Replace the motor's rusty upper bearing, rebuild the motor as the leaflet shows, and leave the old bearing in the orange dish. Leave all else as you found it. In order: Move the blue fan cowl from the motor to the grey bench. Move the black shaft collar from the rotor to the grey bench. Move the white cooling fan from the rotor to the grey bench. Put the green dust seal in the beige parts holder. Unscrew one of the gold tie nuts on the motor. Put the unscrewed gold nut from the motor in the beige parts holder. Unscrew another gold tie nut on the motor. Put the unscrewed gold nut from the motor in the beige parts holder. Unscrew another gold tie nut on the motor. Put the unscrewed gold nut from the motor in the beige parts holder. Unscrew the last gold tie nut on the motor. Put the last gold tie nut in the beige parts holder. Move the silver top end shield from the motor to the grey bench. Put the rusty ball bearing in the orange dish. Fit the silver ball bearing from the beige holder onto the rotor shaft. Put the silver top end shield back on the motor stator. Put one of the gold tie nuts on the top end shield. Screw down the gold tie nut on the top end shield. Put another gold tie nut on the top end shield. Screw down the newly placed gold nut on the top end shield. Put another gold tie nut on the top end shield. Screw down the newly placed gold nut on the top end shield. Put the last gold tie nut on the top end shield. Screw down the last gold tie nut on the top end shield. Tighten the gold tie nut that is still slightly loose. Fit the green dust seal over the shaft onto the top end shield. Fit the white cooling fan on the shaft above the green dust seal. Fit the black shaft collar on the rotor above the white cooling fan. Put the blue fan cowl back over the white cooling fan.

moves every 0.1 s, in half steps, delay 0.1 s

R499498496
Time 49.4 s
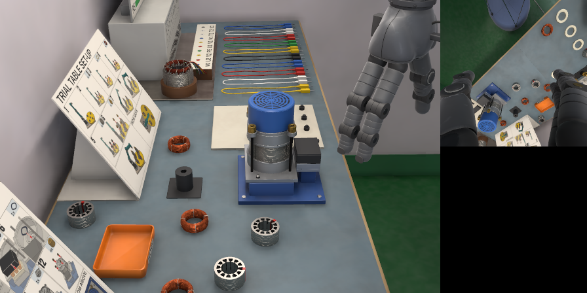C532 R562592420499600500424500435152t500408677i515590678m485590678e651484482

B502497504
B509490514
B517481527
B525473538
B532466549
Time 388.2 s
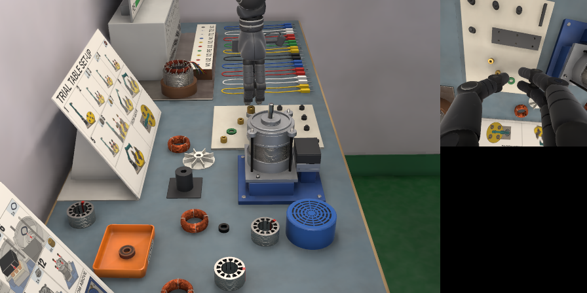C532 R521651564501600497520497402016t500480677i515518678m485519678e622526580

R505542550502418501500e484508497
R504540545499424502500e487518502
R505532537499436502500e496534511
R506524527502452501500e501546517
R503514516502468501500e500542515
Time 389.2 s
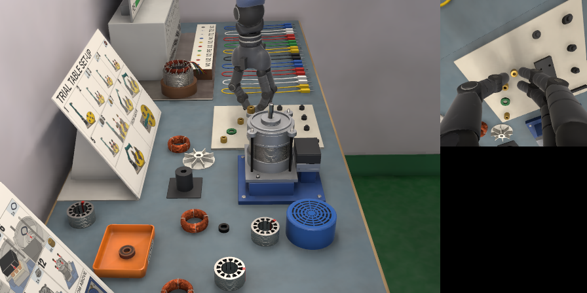C532 R523664578503600498585496447016t500480677i515518678m485519678e621534582

hold
hold
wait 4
R500506494e494520504
R500516494e495532509
R501522496e495536509
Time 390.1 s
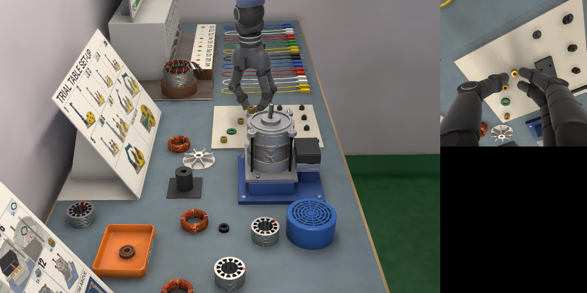C532 R522666578503600498585496447016t500480677i515518678m485519678e620537583

R501522496e496532507
R501518496e498532508
R499508496e498530508
R501504496
hold
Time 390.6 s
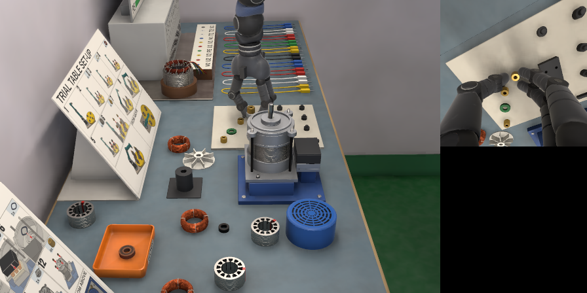C532 R522671578503600498585496447016t500480677i515518678m485519678e621543585

hold
Rt500505500i500495500m500495500
hold
Rt500505500i500495500m500495500
Rt500499500i500499500m500495500
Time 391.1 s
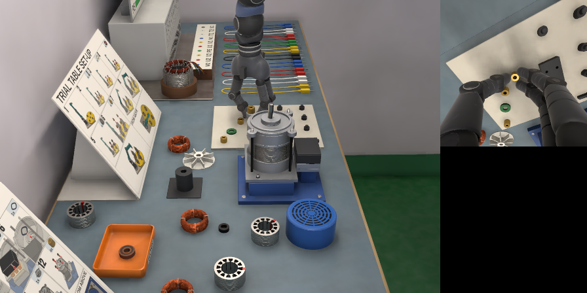C532 R522671578503600498585497447009t500484677i515515679m485514678e621543585

Rt500499500m500495500
Rm500494500
Rt500502499i500498499m500499499
Rt500505498i500495498m500499498
Rt500506498i500494498m500498498
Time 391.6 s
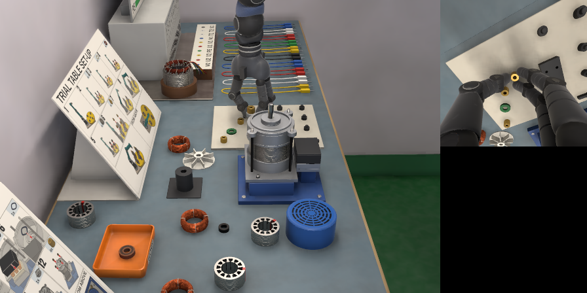C532 R522671578503600498585497447006t500484676i515515678m485509677e621543585

hold
R503496497
R503490497
R503482499m500499500
R503472499
